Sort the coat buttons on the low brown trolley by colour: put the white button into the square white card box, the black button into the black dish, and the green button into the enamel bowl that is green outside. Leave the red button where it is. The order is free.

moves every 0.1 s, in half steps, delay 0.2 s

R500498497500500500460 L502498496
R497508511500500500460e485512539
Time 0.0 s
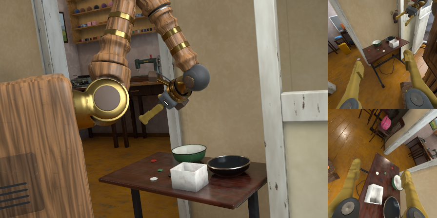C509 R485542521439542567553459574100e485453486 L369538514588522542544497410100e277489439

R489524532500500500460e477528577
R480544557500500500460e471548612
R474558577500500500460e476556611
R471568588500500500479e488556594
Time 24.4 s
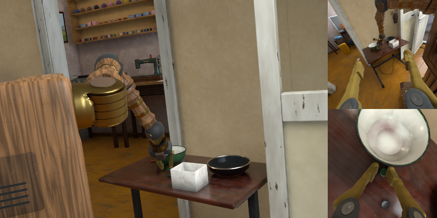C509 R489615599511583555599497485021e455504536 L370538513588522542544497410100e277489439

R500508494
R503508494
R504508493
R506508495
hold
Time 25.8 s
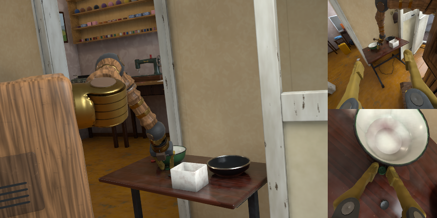C509 R489614599511583555599497485021e456504536 L370538514588522542544497410100e277489439

R489508500
R494508497
R497506494
R497504489
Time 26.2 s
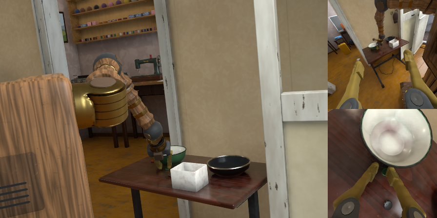C509 R487614600511583555599497485021e454504536 L370538513588522542544497410100e277489439

R496504482
R496504476
R498502474
R498498480
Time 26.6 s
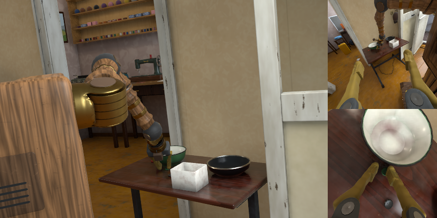C509 R487614598511582556599497485021e452504536 L370538513588522542544497410100e277489439

R502492487
R504486496
R508484500
R508488500
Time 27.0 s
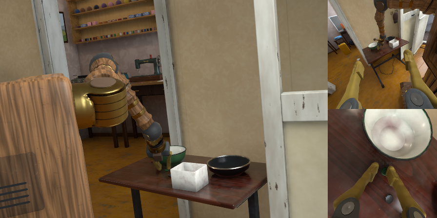C509 R487613596511583555599497485021e452503535 L370538514588522542544497410100e277489439

hold
hold
hold
R497506497
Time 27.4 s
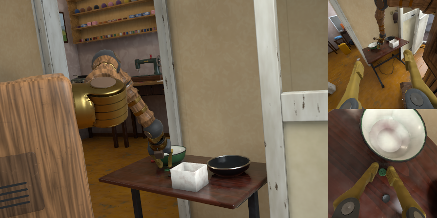C509 R488612597511583555599497485021e453502535 L370538514588522542544497410100e277489439

R496512498
R496516498
R497512497
R499512496
R499512496
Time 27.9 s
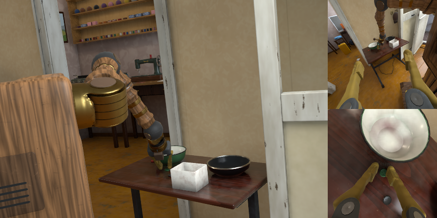C509 R488614597511583555599497485021e453504536 L370538514588522542544497410100e277489439

hold
hold
hold
hold
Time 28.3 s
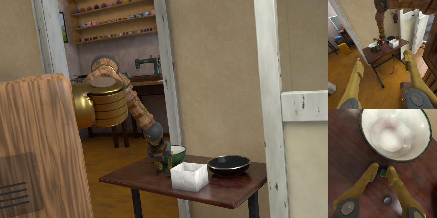C509 R488615597511582556599497485021e452504536 L370538513588522542544497410100e277489439

R503510494
R506510495
R509510495
R510510493499500501497
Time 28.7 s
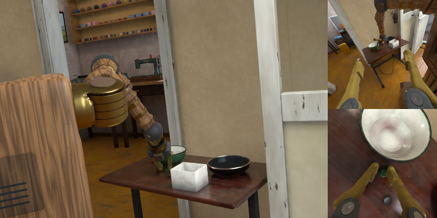C509 R488615597511582556599497485020e452505536 L369538513588522542544497410100e277489439

R511510495
R509508495499500501493
hold
R503508494
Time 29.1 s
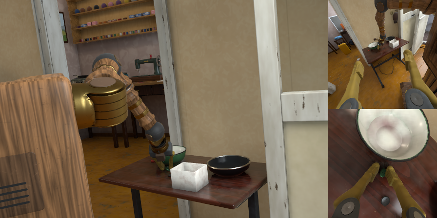C509 R489615597511583555599497485014e454505536 L369538513588522542544497410100e277489439

R506512495
R506514495500500500495
R510514493
R513514493
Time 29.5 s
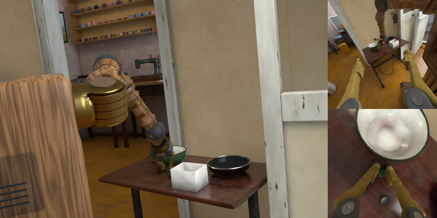C509 R489615597511582556599497485012e454505536 L369538513588522542544497410100e277489439

R514516492497500500495
R519516491497500500494
R517518489497502500495
R519518488
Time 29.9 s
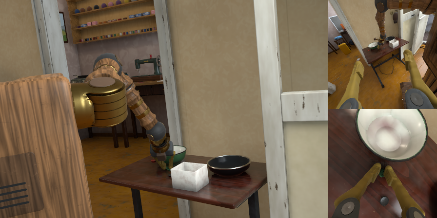C509 R490614597510582557599497486008e455504536 L369538513588522542544497410100e277489439

R517512486
R519502485
R515486486
R503472489
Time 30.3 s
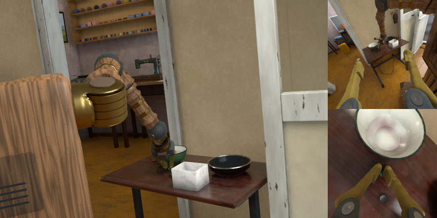C509 R492613596511582556599497485004e456504536 L369538513588522542544497410100e277489439

R500468492
hold
hold
hold
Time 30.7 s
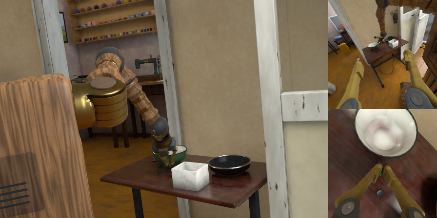C509 R493609596511582556599497485004e457499535 L370538513588522542544497410100e277489439

hold
R499478496
R500454497
R500424503501500501500
R500408508
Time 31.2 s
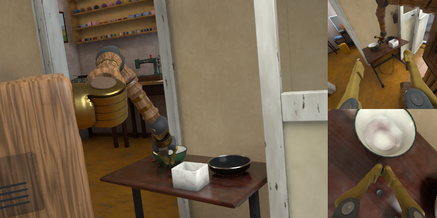C509 R493608595511583555599497484004e458496534 L370538514588522542544497410100e277489439

R499402520503502500500
R498408530503502500500
R496428542
R499452554503500503500
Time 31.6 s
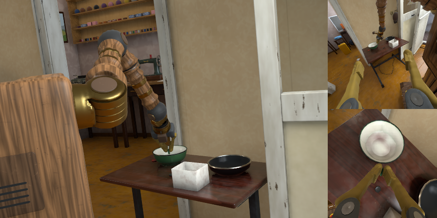C509 R493592598511582556599498484004e464483527 L370538514588522542544497410100e277489439

R500486561
R501516565504500502500
R500550561506502500500
R498574557
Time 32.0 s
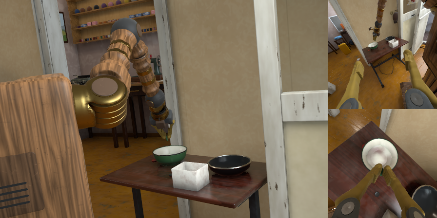C509 R493585609511581557599499483004e479483525 L370538513588522542544497410100e277489439

R496588540504502502500
R496588525
R495580510504500502500
R494570503
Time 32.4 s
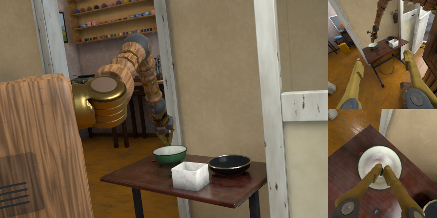C509 R493597619511580559598499482004e480498532 L370538514588522542544497410100e277489439

R493556496
R495542491
R495526489
R493514490500500500516
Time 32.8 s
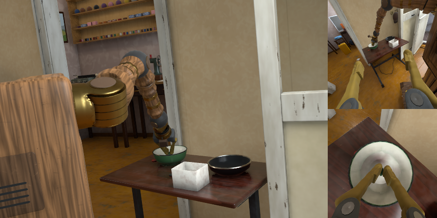C509 R493608621511580560598500481004e476507536 L370538514588522542544497410100e277489439

R493504490
hold
hold
hold
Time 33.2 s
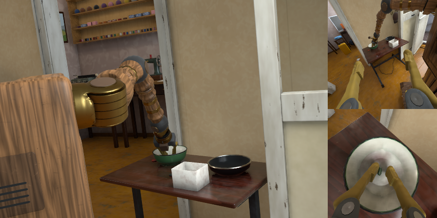C509 R493610621511580560598500481022e475509536 L370538514588522542544497410100e277489439

hold
hold
hold
R495500489
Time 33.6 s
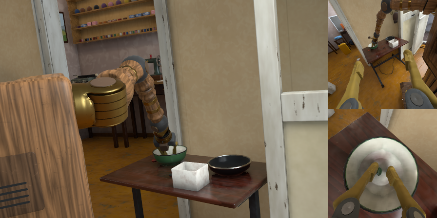C509 R493610621511580559598500481022e475509536 L370538514588522542544497410100e277489439

hold
hold
R495480483500502500500
R495458474500504500503
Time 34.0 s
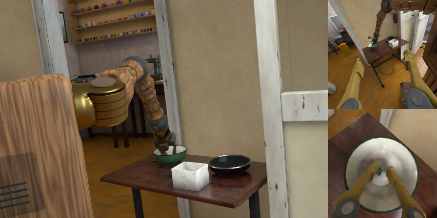C509 R493610621511580560598500481022e476509536 L370538514588522542544497410100e277489439

R491438450500508500500
R492436422497512500497
R493446397494518500500
R496460380493520498500
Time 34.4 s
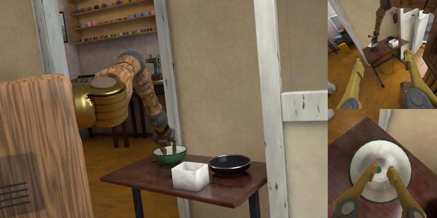C509 R493601615514580559597500477025e467498534 L370538514588522542544497410100e277489439

R496486371492522500500
R496506374492522500500
R497530390493520501500
R498546408494516500500
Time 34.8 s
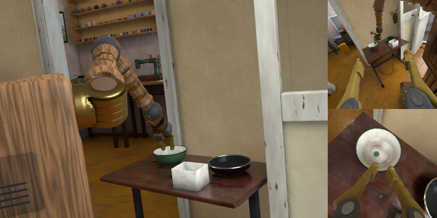C509 R492596595521581554594499465021e449490530 L370538514588522542543497410100e277489439

R499558432494512500500
R498560455496510498500
R499552473497508500500
R500542486
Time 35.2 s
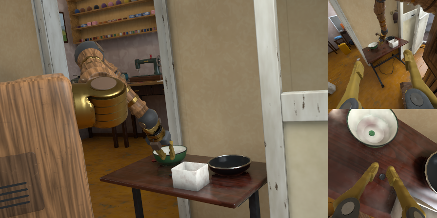C509 R492604583525583550591498458021e440497531 L370538514588522542544497410100e277489439

R499524493
hold
hold
hold
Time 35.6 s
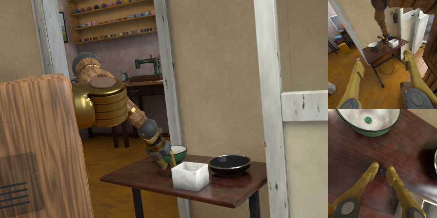C509 R492610581527583548589497455021e438503532 L370538514588522542544497410100e277489439

hold
R503510497
R506518497
R506524497
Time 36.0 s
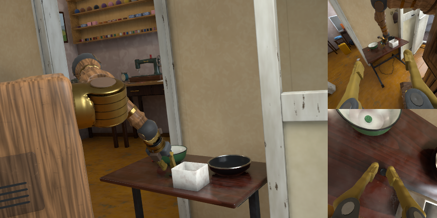C509 R492610581527583549589497455021e438503532 L370538514588522542544497410100e277489439

R503518497
R500516497
R500512497
hold
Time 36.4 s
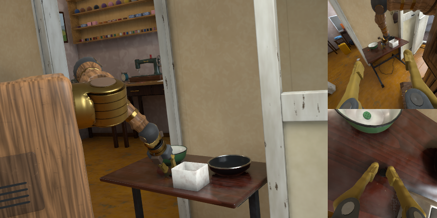C509 R493614581527583548589497455021e438507533 L370538514588522542544497410100e277489439

R500508497
hold
hold
hold
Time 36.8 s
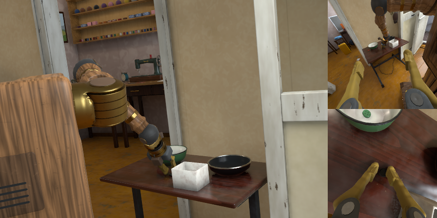C509 R493615581527583549589497455021e438507533 L369538513588522542544497410100e277489439

R499502499
R499496499
hold
hold
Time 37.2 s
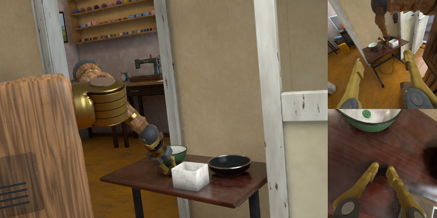C509 R493615581527583548589497455021e438507533 L370538514588522542544497410100e277489439

R500504497
R500508497
R500510497
hold
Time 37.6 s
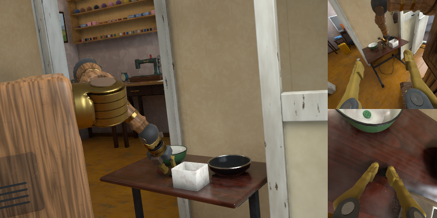C509 R493614581527583549589497455021e438507533 L370538514588522542544497410100e277489439

hold
R502510496
R504510493
R507510493
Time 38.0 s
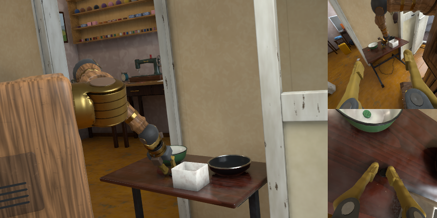C509 R493615581527583549589497455021e438507533 L369538513588522542544497410100e277489439

R510510490499500501497
R512508492
R509506492499500501497
hold
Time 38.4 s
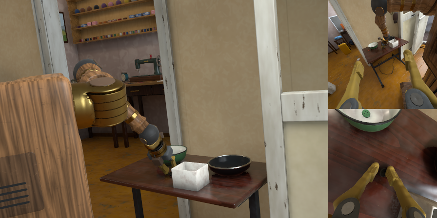C509 R494615580527583548589497455018e439507534 L369538513588522542544497410100e277489439

R503506497
R503510497
R504512496501500501496
R506512495
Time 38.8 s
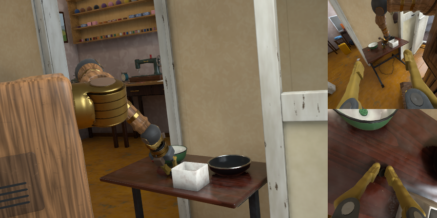C509 R495615580527583548589497455014e440507534 L370538513588522542544497410100e277489439

R506510495501500501497
R506508495
R510506490
R512504492
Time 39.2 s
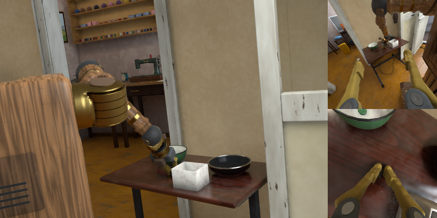C509 R495616580527583549589498455005e440508534 L369538513588522542544497410100e277489439

R512502492
R512496492
R509486492
R504468496
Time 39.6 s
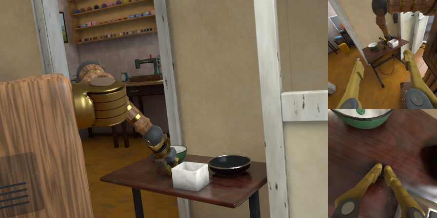C509 R497616579526583549589498455005e441508534 L370538514588522542544497410100e277489439

R502456496
R500462497
hold
hold
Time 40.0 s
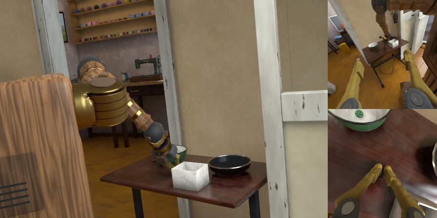C509 R498611579527583549589498455004e442502533 L370538514588522542544497410100e277489439

hold
R507480496
R518462496500502500500
R545450493500504500500
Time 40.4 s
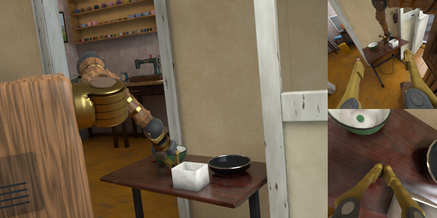C509 R498609579527583549589497455004e442501533 L370538514588522542544497410100e277489439

R571452488500506500500
R597464486501508501500
R615476485503510500500e593494508
R625490484503512500500e597512510
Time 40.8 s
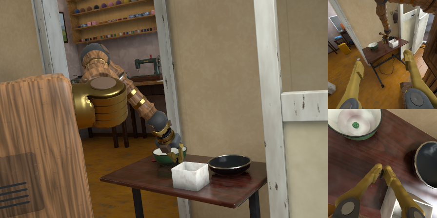C509 R506601578528583548588497453004e452493532 L370538514588522542544497410100e277489439

R626502485503514500500
R621516485503514500500
R612524485503512500500
R599534486503510500500
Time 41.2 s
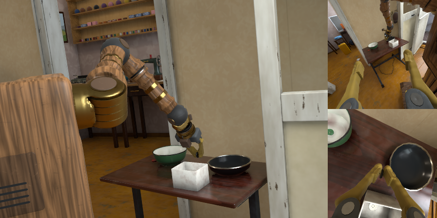C509 R530600576532582547584499446004e469494533 L370538514588522542544497410100e277489439

R584538487503508500500
R564542489503506500500
R547542491501504499500
R528540495501504499500
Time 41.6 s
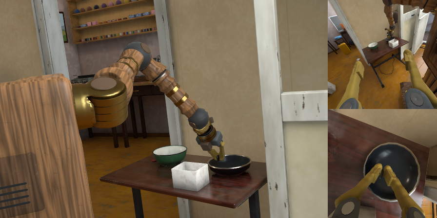C509 R544606574534582546581500442004e483502533 L370538514588522542544497410100e277489439

R514534495
R504522496
R502508496500500500516
hold
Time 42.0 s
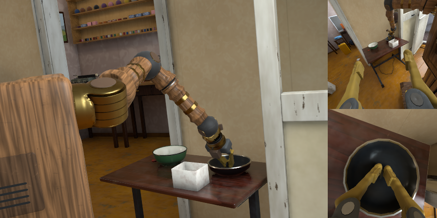C509 R549613574535582546580500440004e485508534 L370538514588522542544497410100e277489439

hold
hold
hold
hold
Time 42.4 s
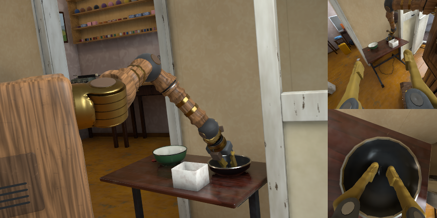C509 R549613574535582546580500440022e486508534 L370538514588522542544497410100e277489439

R495476494
R492452488500500500540
R484420477500500500540
R477402467500500500540
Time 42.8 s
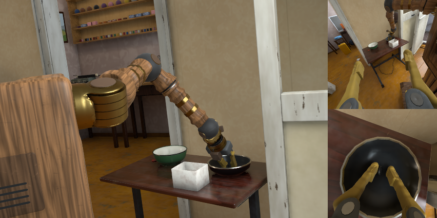C509 R549610573535582546580500440022e485505533 L370538514588522542544497410100e277489439

R469392455500500500540e458404473
R462392448500500500540e454404466
R462400445499500501540e454410463
R465412448499500501531e462420459
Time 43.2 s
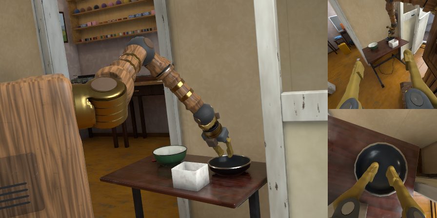C509 R545595568535581546580500440030e479488528 L370538514588522542543497410100e277489439

R470426454
R474438461
R480450470
R486462477
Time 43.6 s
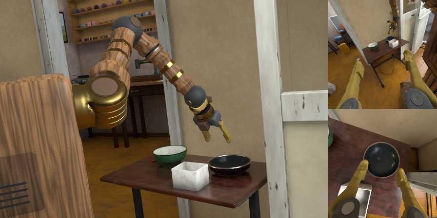C509 R538578559535581546580500440070e473475520 L370538514588522542544497410100e277489439

R493478487
R499490493
hold
hold
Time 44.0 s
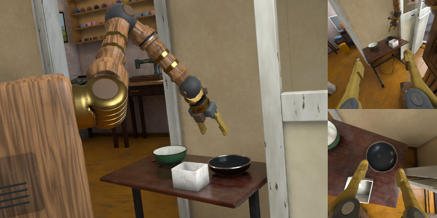C509 R536573557535582546580500440070e472469516 L370538514588522542544497410100e277489439

hold
hold
hold
hold
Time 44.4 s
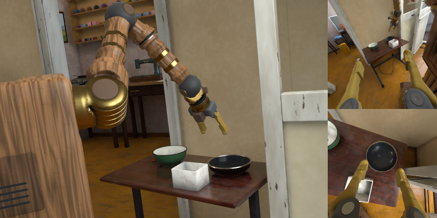C509 R536573557535582546580500440070e472469516 L370538514588522542544497410100e277489439

hold
hold
hold
hold
